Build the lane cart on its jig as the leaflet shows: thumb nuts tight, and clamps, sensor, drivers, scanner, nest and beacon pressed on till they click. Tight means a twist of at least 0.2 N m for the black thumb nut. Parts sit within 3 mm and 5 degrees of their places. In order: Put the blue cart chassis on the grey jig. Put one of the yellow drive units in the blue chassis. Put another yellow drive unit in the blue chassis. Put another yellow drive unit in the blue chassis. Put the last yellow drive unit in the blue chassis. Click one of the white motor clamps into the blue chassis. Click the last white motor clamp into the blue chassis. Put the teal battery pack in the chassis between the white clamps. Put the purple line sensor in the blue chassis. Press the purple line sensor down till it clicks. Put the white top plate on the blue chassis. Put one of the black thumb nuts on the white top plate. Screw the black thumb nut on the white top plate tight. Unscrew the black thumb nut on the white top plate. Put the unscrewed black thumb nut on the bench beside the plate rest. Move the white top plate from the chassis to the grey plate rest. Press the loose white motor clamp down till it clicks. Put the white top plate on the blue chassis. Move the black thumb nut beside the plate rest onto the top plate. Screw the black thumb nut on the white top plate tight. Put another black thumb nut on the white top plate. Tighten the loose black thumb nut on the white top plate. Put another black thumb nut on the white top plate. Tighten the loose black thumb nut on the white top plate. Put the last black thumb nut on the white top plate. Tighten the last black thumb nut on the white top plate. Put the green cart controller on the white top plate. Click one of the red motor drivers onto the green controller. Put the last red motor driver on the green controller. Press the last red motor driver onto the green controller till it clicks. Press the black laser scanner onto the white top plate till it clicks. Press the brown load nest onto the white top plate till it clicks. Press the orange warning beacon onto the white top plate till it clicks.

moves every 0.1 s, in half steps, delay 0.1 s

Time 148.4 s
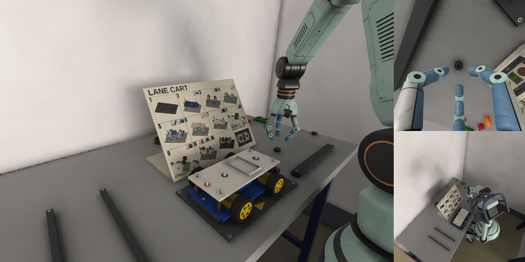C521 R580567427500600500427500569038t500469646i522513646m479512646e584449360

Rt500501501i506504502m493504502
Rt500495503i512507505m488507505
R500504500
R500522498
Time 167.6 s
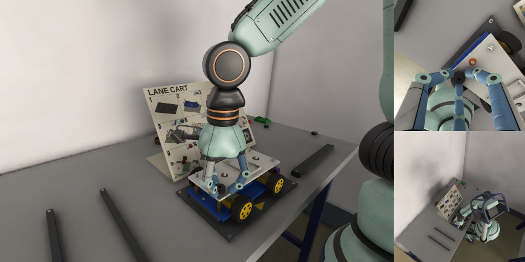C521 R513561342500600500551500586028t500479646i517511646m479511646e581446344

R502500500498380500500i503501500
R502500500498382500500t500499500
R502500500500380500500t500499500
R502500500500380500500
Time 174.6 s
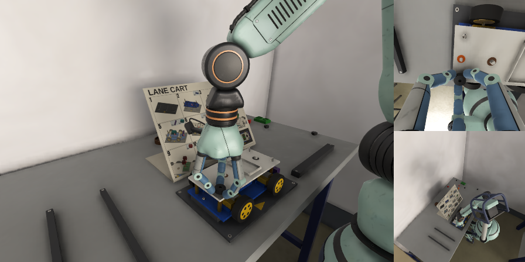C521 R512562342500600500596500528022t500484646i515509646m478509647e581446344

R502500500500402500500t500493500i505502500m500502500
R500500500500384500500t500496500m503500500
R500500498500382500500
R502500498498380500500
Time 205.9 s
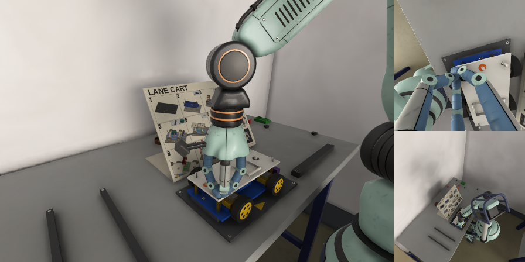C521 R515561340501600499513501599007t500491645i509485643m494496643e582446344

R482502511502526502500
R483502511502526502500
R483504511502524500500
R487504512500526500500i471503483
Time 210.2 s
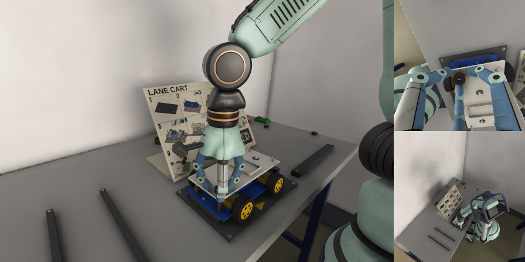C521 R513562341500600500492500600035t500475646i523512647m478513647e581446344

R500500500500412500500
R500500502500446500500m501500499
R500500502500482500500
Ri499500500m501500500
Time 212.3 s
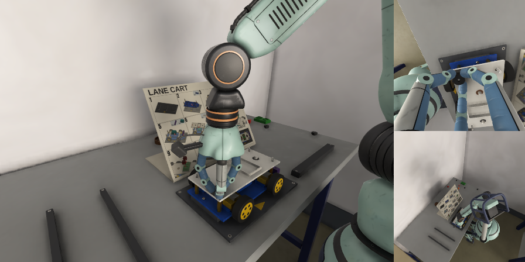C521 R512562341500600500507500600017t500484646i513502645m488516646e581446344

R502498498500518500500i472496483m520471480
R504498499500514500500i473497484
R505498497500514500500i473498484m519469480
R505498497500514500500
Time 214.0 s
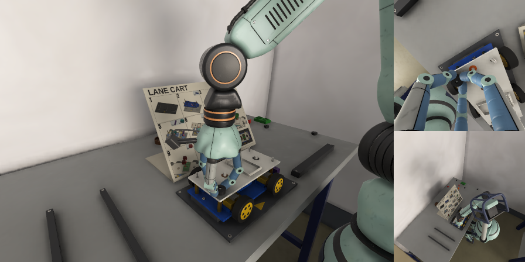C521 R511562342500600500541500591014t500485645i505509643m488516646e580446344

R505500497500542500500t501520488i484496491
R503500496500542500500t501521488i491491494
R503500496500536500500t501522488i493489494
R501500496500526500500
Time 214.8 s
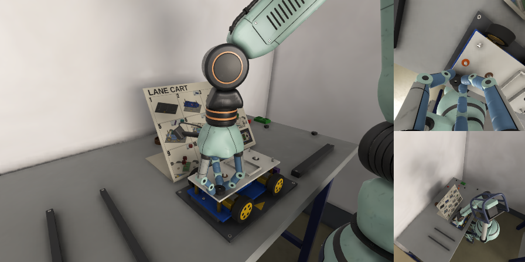C521 R512562343500600500576500565013t500482646i503511643m492513645e581446344

R500498492498518498500t501523488i488487489m511468483
R500500492498530500500t501524487i487488489
R502498492500530500500
R500498492500518500500t501522488m509468484
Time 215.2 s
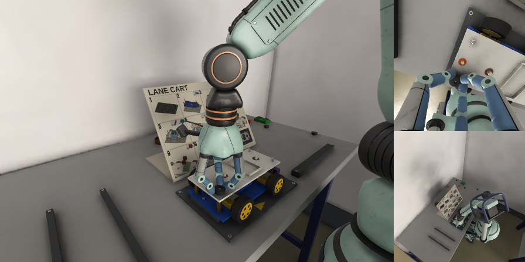C521 R513562344500600500586500551011t500483646i503509642m493513644e580446344

Rt501523487i486490489
Rt501524486
Rt501524485i485491488
Rt500521489i485486487m518481484
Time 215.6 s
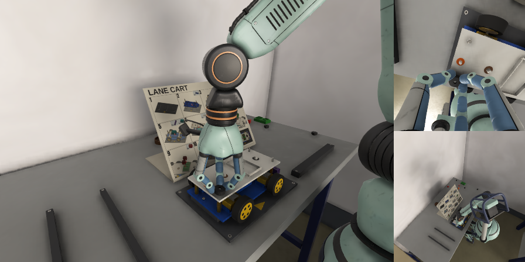C521 R513562344500600500588500547010t500483646i503507642m493513644e581446344

hold
R500498488500498500500t500511495i492493494m511489492
R503498486500494500500t500498500i499503500m494501503
R506500489500488500500t500493501i500508501m489505505
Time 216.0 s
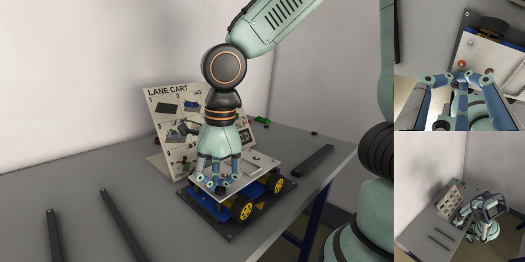C521 R512562344500600500588500547001t500489643i504499640m502509639e580446344

R508500489498484498500t500491501i502509501m487505505
R506502489498464498500t500491501i508508502m482504505
R506504491500426500500t500492502i510511503m478504507
R506504491500396500500t500497502i509507503m475503508
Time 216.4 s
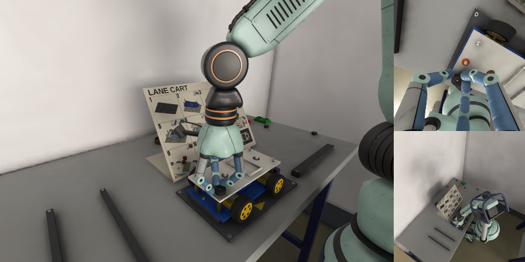C521 R512561342500600500575500566018t500479645i512507643m498516640e581446344

R504500493500388500500t500499501m476497505
R503498496498388500500i504500501m493495501
R504498499498386500500i502500501m502496499
R504500499500386500500m506498499
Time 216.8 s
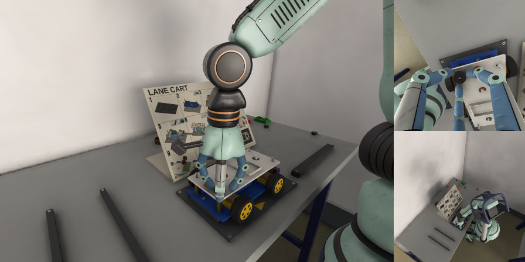C521 R513562341500600500502500600035t500476646i519512646m474514647e581446344

R504500501500386500500i501500501
R504498503498386500500m502499500
R502498502498388500500
R502500502500388500500
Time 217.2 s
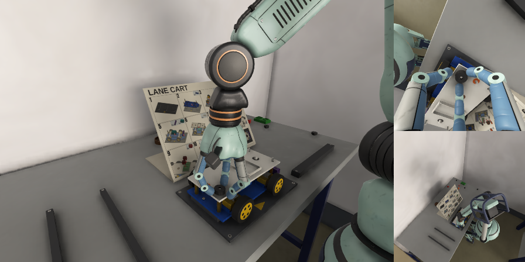C521 R514561341500600500426500567032t500476646i521512647m479512646e582446344

R500500502500388500500
R500500502500388500500
R500500502500386500500
R500500502500388500500
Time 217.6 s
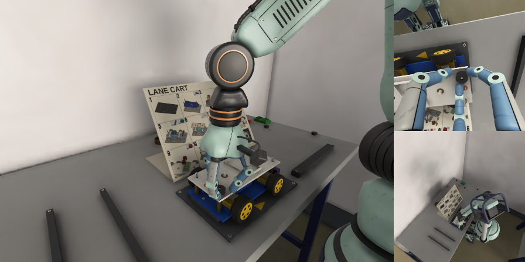C521 R514561342500600500401500489032t500476646i521512647m479512647e582446344

R498500502500386500500
R498500502500386500500
R498500500500390500500
R500500500500388500500
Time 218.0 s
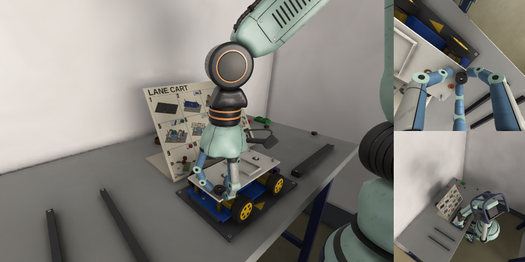C521 R514561342500600500452500412032t500476646i521512647m479512647e582446344

R498500500500386500500
R498500500500388500500
R498500500500388500500
R498500500500388500500
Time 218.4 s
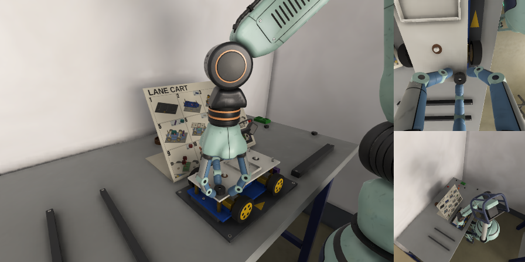C521 R513561342500600500525500403032t500476646i521512647m479512647e582446344

R498500500500388500500
R500500498500386500500
R500500498500388500500
R500500498500408500500
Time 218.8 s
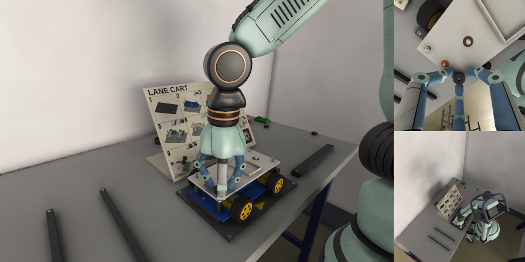C521 R513561342500600500589500454032t500476646i521512647m479512647e582446344

R500500500500452500500
R500500500
hold
hold
R500500500500504500500t500504500i496497500m504498500
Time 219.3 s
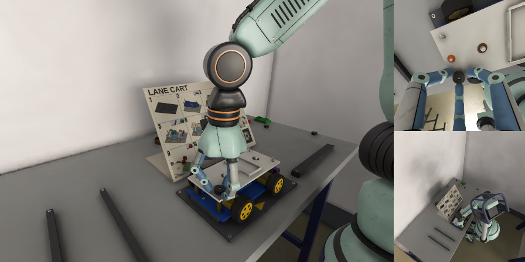C521 R513561342500600500599500484032t500476646i521512647m479512647e582446344

R500500500500508500500
R500500500500510500500t500504500i495497500m504497500
R500500500500510500500t500504500i495498500m504497500
R500500500500514500500t500504500i495498500m500499500
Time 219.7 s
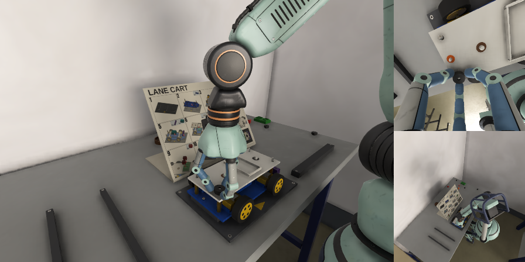C521 R513561342500600500598500479024t500480646i517510647m482510647e582446344

R500500500500520500500t500499500i497499500
R500500502500542500500t500508496i489494494m512493494
R502500502500564500500t500514492i481489488m521488488
R500500500500574500500t500516492i479489486m523486486
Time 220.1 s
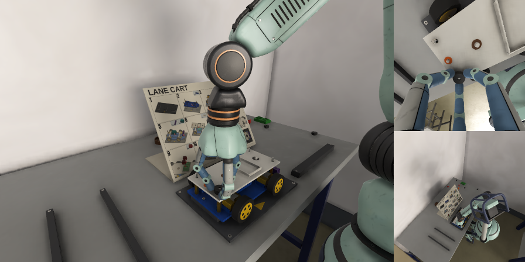C521 R513561342500600500592500461021t500482646i515508647m483510647e582446344

R502500502500576500500t500515493i481492489m519486488
R502500502500576500500i480495489m517484488
R500498500500574500500t500513494i480498490m516481488
R500498500500576500500t500514493i478499489m516477487
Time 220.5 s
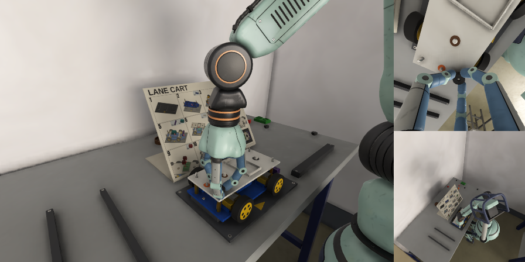C521 R513562342500600500557500418018t500483645i514502645m488515646e582446344

R500498500500574500500t500517492i476500488m516473485
R498498500500556500500t500518490i475501487m518470482
R498498502500538500500t500519489i475502486m516467481
R495498503500528500500i476504488m514466481
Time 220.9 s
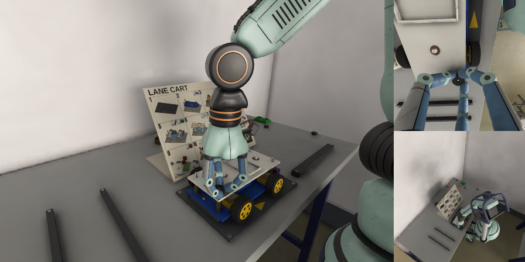C521 R514562342500600500510500400015t500484645i511499643m491517645e582446344

R493498503500526500500t500520489m515465480
R491498502502524500500i479506490m514463480
R491498504502524500500t501520489i479508491
R491498504500526502500
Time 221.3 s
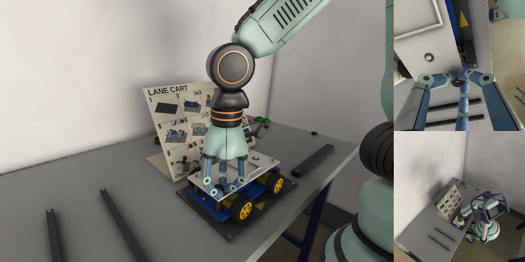C521 R515562342501600500490500401012t500486644i508498642m493518644e582446344

R491496502500526502500t501519489i479510492
R491496502500526502500t501519489
R487498503500526502500t500515492i482494488m508484492
R485500503502526500500
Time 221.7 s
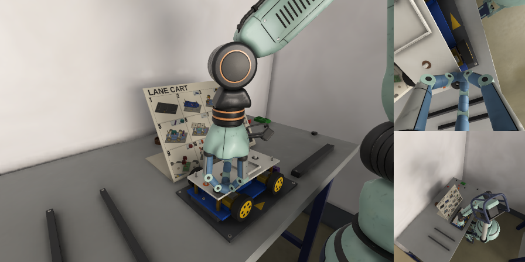C521 R516562342501600500471500404000t500491643i505498641m504509638e583445344

R487500503502528500500m507484492
R489498502500544502500t500517491i480495487m506484492
R491498502500564502500t500517490
R491500502502574502500
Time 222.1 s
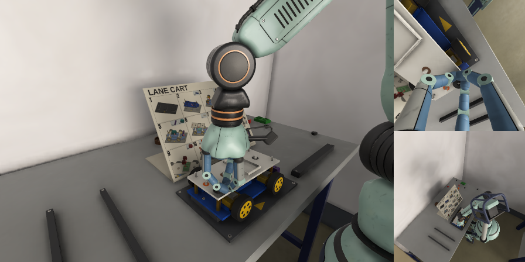C521 R515562342501600500447500415003t500490644i506495641m508508637e583445344

R491500502502576500500t500495503i500509506m486496510
R491500502500574500500t500495502m486496510
R491500502500576500500m486496509
R491502504500576500500i493509502m487496508
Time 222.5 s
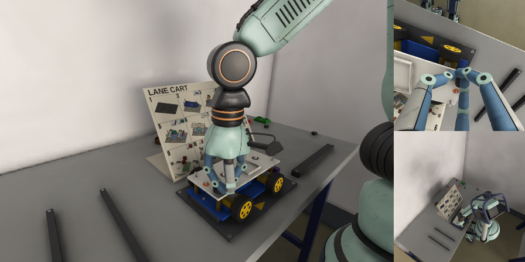C521 R515561341501600500410501456010t500485647i510493644m510506638e583445344

R493504505502572502500t500510496i487506496m493493503
R493504507502546502500t500518491i477502488m502489496
R493504507500516500500t500525486i469498480m509486488
hold
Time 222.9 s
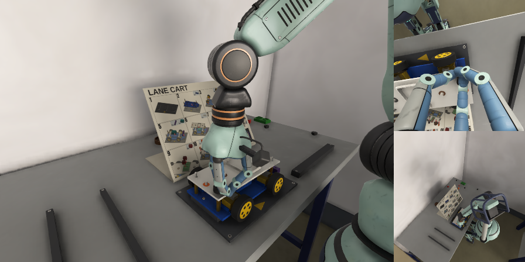C521 R515561341500600500400500503009t500487646i511490644m511502638e583445344

R494502507t500497502i494514503m485500508
Rt500503498i485509497m494495503
R498500502500500500500t500512493i475503488m503490495
Rt500519489i468499481m510486489
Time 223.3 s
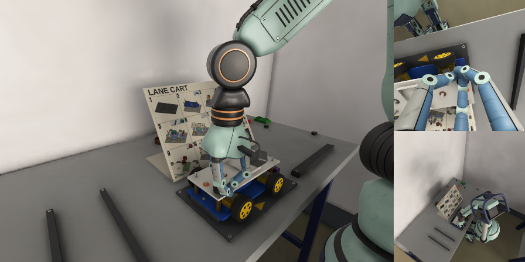C521 R515561341501600500400501504009t500490645i512489644m511502638e583445344

Rm510486488
hold
Rt500516490m510486488
R495502503500498500500t500489503i505517504m476510508
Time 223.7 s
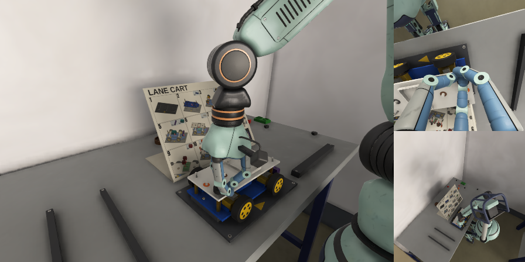C521 R515561341501600499400501505006t500493644i510488643m511502638e583445344

R495502505502494500500t500483503i512521504m470514508
R494500507502490502500i511521503
R492500509500484502500m468514511
R493500513500470500500i501507500m464516513
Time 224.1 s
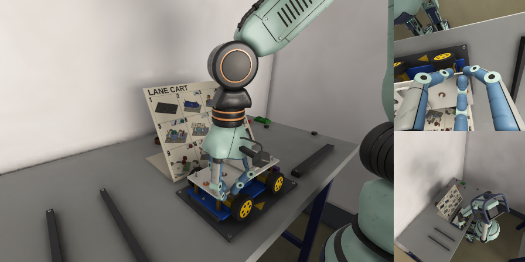C521 R515561340500600500400500499019t500477647i521508646m506503634e583445344

R493500515500434500500m459518515
R491502516500402500500m453520515
R488502518500390502500i500501500m448521516
R484504519500386502500m443522515
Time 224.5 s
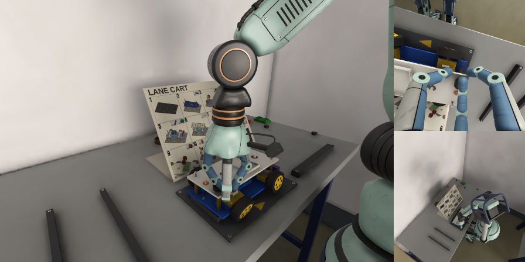C521 R516561340501600499414501449019t500476647i520511646m502506634e583445344

R474508525502384502500t500500499m443522513
R469510522502384502500m442522512
R469508510502386502500m437519513
R471508504502386502500m436516513
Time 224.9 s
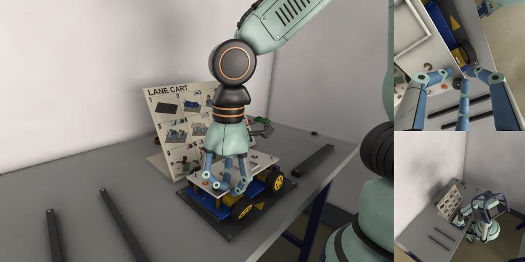C521 R515560343500600499481499402027t500476646i521512646m498518638e583445344

R487512504502386498500m478496502
R500502500500386500500m524488498
R503498496500388502500m534487498
R498500498500392502500m526492497
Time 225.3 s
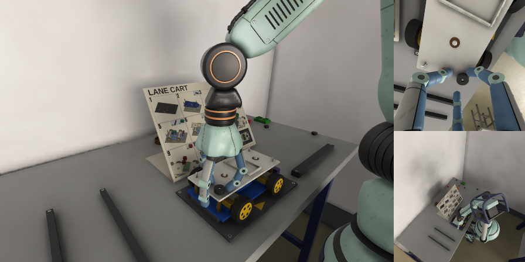C521 R512562343500600500562500421045t500476646i521512647m460518650e580446344

R498500500500390500500
R498500500500404500500
R500500498500446500500m502499499
R500500498500484500500
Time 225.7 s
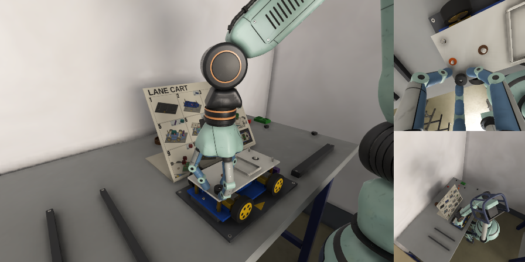C521 R512562342500600500599500485033t500476646i521512647m478513647e580446344

R500500500
R500500500500500500500
R500500502500514500500
R502500502500556500500
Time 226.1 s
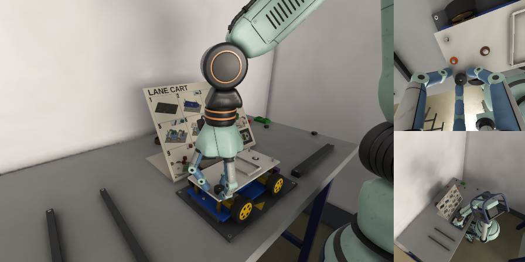C521 R512562342500600500599500485033t500476646i521512647m479512647e580446344

R504500503502594500500
R504500501502610500500m501499500
R502500500500612500500
R502500500500612500500
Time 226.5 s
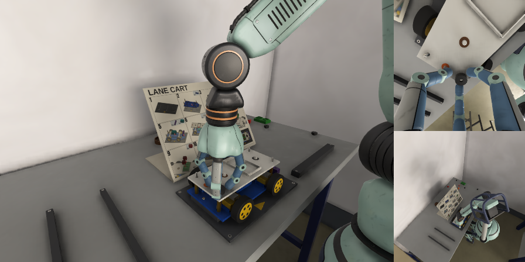C521 R512562343500600500567500425032t500476646i521512647m479512647e581446344

R502500500500610500500
R504500501500612500500
R502500500500612500500
R502500498500612500500
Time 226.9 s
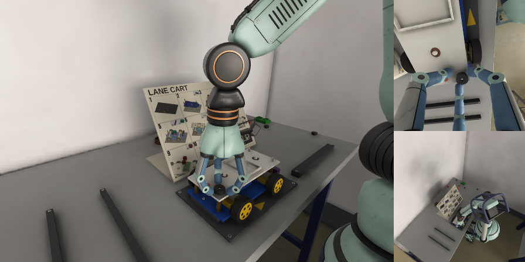C521 R513562343500600500488500401032t500476646i521512647m479512647e581446344

R501500496500610500500
R500500498500612500500
R500500498500610500500
R500500498500612500500
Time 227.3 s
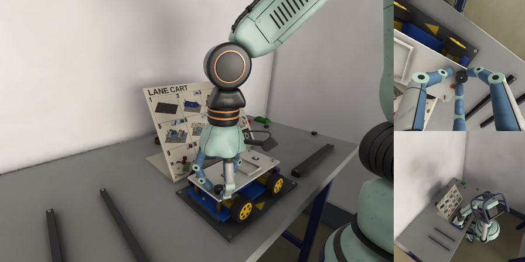C521 R513562343500600500419500441032t500476646i521512647m479512647e581446344

R500500498500612500500
R500500498500610500500
R500500498500610500500
R500500500500610500500
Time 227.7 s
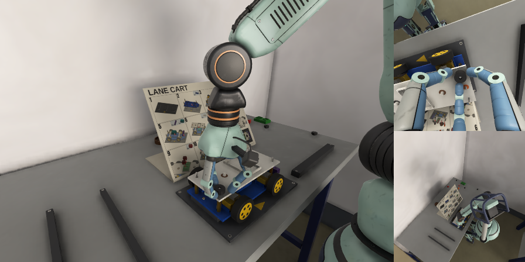C521 R513562342500600500403500523032t500476646i521512647m479512647e581446344

R500500500500610502500
R498500498500612502500
R498500498500610500500
R498500500500614500500
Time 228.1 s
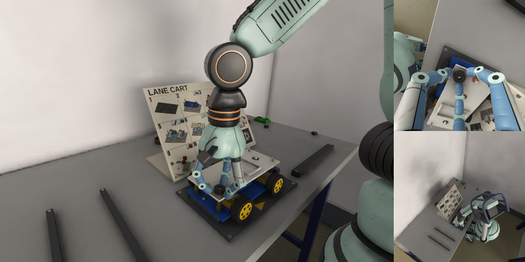C521 R513562342500600500451500587032t500476646i521512647m479512647e582446344

R498500500500612500500
R498500500500610500500
R498500500500612500500
R500500502500610500500
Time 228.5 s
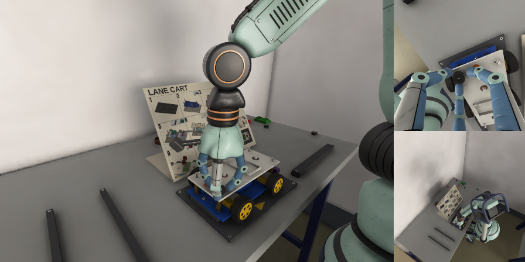C521 R513562342500600500533500594032t500476646i521512647m479512647e581446344

R500500502500612500500
R498500502500610500500
R498500500502596500500
R500500500502556500500
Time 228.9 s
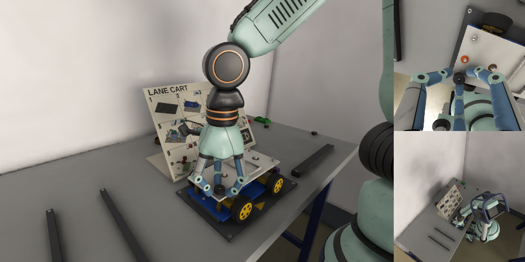C521 R512562342500600500592500540032t500476646i521512647m479512647e581446344

R500500500500518500500
hold
hold
R500500500500498500500t500504500i496498500m504498500
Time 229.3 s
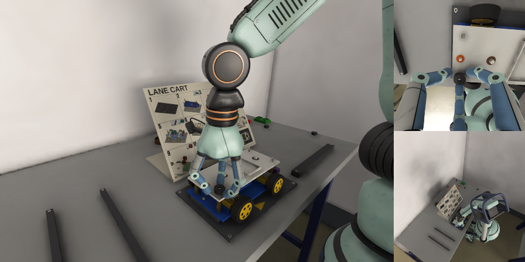C521 R512562342500600500597500524032t500476646i521512647m479512647e581446344

R502502500500496500500
R500502500500494500500t500504500i496498500m505497500
R500500500500494500500t500504501i496497500m500501500
R500500500500494500500t500504500i496497500
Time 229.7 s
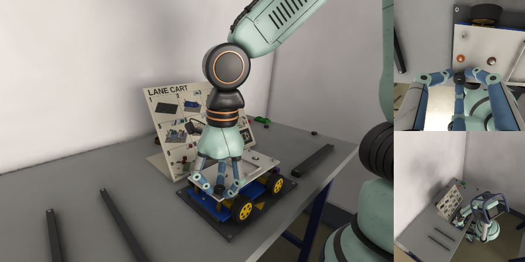C521 R512562342500600500596500527025t500480646i517510647m481510647e581446344

R500500500500492500500t500505500i496497500m500501499
R500500500500488500500t500501499i499500499m502499499
R500500500500486500500t500508496i489494494m513492494
R500500500500486500500t500516492i480488487m523487488
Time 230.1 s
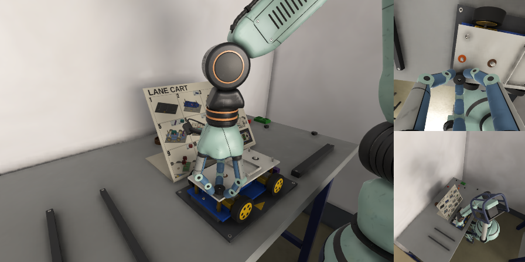C521 R512562342500600500594500535022t500483647i515509647m480511647e581446344

R500500500500488500500t500518490i477487485m525486485
Rt500517491i479488486m524488486
R502498500500498500500t500519489i477487484m527487483
Rt500521488i475485481m531486480
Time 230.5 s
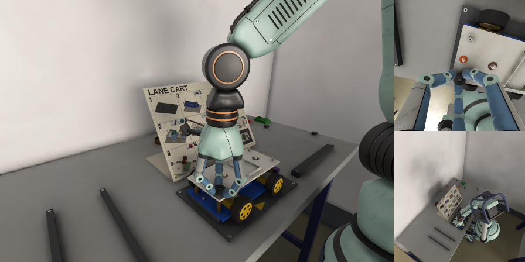C521 R512562342500600500591500541018t500485646i513508646m481509646e581446344

Rt500523487i472483479m533485478
R500498500
hold
Rt500522487m534485477
hold
R500496500
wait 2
R500498500500490500500
R500498498500480500500
